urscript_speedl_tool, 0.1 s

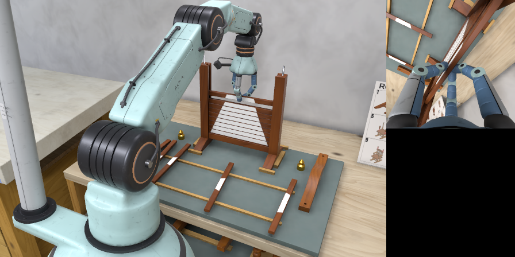R 153 545 1155, -6 100 -8, 46 10 88, 4, tips 0 -13 146, 5 7 143, -5 7 143. Base. Camera 787, -1 50 87, 100 3 0

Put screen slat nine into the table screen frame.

speedl(in_tool([0.002, -0.001, 0.034, 0.00, 0.00, 0.00]), a=5)
rq_move(207)
set_thumb([0.000, -0.046, 0.032])
set_index([0.047, 0.023, 0.059])
set_middle([-0.038, 0.026, 0.054])
set_base([0.000, 0.000, 0.00])
